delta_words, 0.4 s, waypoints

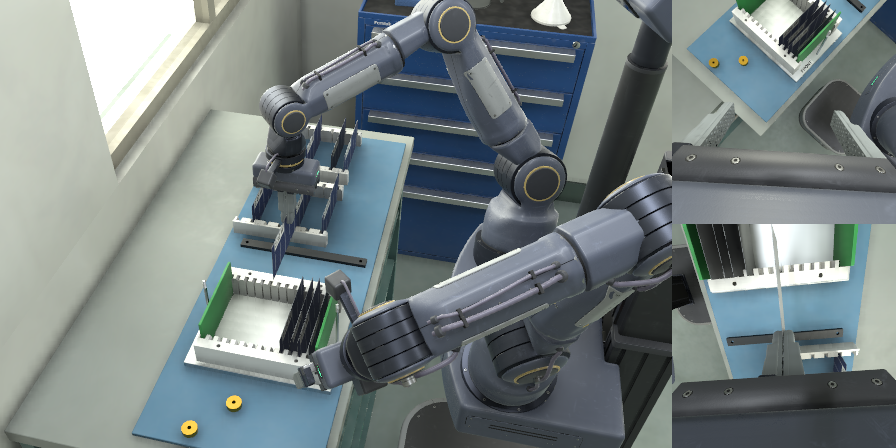R -85 880 969, -1 100 -5, -97 0 23, 0. L 11 786 568, -23 85 48, 90 0 43, 110. Base. Camera 1058, 0 68 73, 100 0 0

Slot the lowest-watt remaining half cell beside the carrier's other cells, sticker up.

R right 3 down 18 near 120 tipnear 2 L near 1 B500500500
